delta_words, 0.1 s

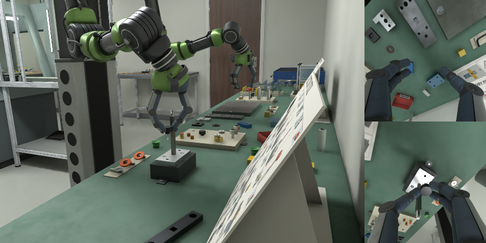R -40 174 712, -9 99 7, -97 -6 -24, 15, tips 0 -17 144, 12 15 146, -12 15 146. L 272 148 1321, 0 100 0, 90 0 44, 60, tips 0 39 146, 12 -38 146, -12 -38 146. Base. Camera 313, -1 23 97, 100 3 0

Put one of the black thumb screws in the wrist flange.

R down 43 away 1 tipaway 0 close 15t500512496i500487495m500488496 L right 0 tipaway 0 close 1t500499500i500500500m500500500
